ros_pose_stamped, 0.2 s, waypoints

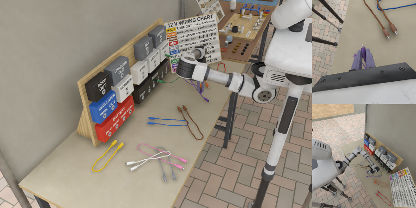R 587 -149 87, -23 45 -86, 89 46 0, 12. Base. Camera 145 1166 1051, 39 -69 -61, -88 -46 -4
pose: {position: {x: 0.5865, y: -0.1491, z: 0.0874}, orientation: {x: -0.503, y: -0.824, z: -0.135, w: 0.223}}
gripper: {position: 0.0124}
base: {forward: 0.0000, left: 0.0000, turn_left: 0.000}

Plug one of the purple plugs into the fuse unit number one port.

pose: {position: {x: 0.5930, y: -0.1499, z: 0.1073}, orientation: {x: -0.556, y: -0.788, z: -0.152, w: 0.216}}
gripper: {position: 0.0004}
